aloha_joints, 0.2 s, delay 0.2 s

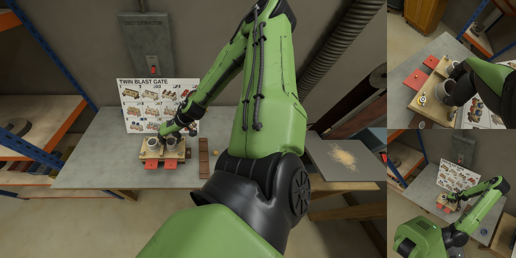R joints -44 123 132 -14 91, 397 -236 114, 2 -1 -100, 75 67 0, 39, tips 15 17 124, 24 72 125, 6 70 125, -10 43 56. Torso joints 737. Base. Head -49 52. Camera 100 -57 625, 41 -47 -78, -75 -66 0
[-0.760, 2.154, 2.297, -0.241, 1.586, 0.40, 0.015, 0.017, 0.124, 0.024, 0.072, 0.125, 0.006, 0.070, 0.125, -0.010, 0.043, 0.056, 0.737, 0.000, 0.000, 0.000, -0.849, 0.900]

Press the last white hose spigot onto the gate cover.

[-0.754, 2.160, 2.298, -0.238, 1.594, 0.24, 0.017, 0.047, 0.116, 0.022, 0.058, 0.122, 0.006, 0.055, 0.119, -0.010, 0.042, 0.056, 0.732, 0.000, 0.000, 0.000, -0.849, 0.900]
